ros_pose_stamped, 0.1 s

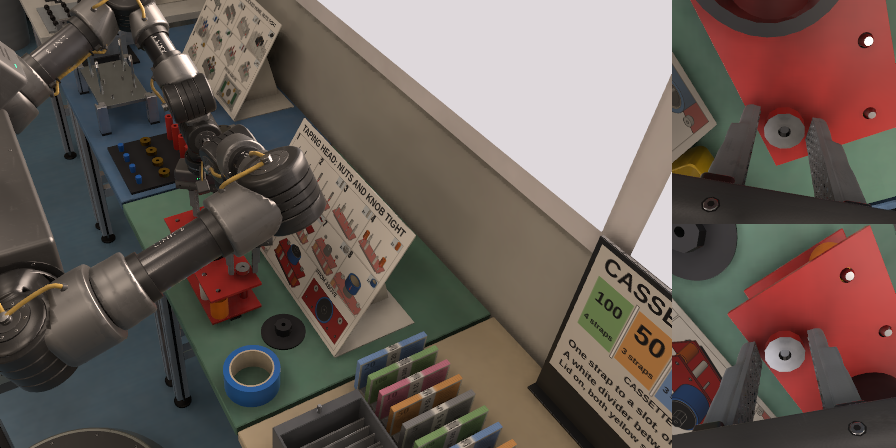R 457 -23 104, -2 1 -100, -95 31 2, 36. L 456 168 103, 0 0 -100, -83 56 0, 36. Camera 105 -903 1064, 40 63 -66, 87 -49 6
right_pose: {position: {x: 0.4572, y: -0.0227, z: 0.1037}, orientation: {x: 0.589, y: -0.808, z: -0.008, w: 0.004}}
right_gripper: {position: 0.0362}
left_pose: {position: {x: 0.4561, y: 0.1676, z: 0.1029}, orientation: {x: 0.468, y: -0.884, z: -0.001, w: 0.001}}
left_gripper: {position: 0.0361}

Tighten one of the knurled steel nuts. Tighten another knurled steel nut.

right_pose: {position: {x: 0.4570, y: -0.0225, z: 0.1038}, orientation: {x: 0.801, y: -0.599, z: -0.008, w: 0.000}}
left_pose: {position: {x: 0.4560, y: 0.1677, z: 0.1027}, orientation: {x: 0.706, y: -0.709, z: -0.003, w: 0.000}}
